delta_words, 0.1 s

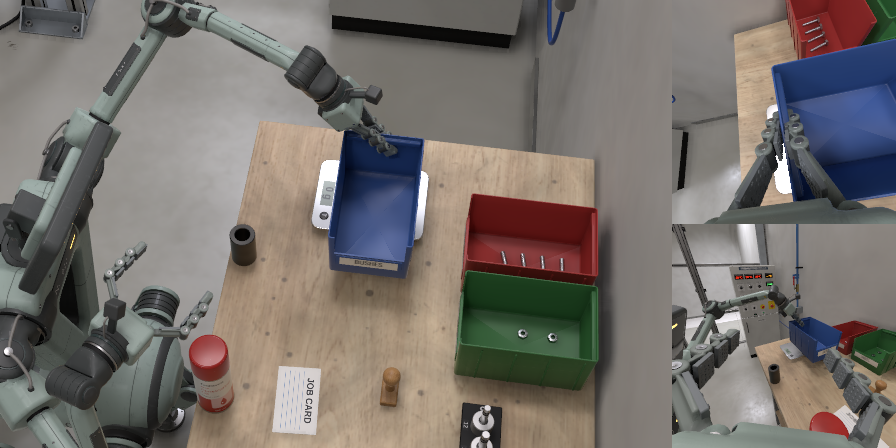R -217 1421 866, 53 7 85, 81 27 -52, 116. L 130 1583 1243, 63 77 -8, -13 1 -99, 2. Camera 1747, 2 83 56, 100 -2 0

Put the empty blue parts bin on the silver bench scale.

R right 0 L right 9 away 50 tipnear 1 close 2
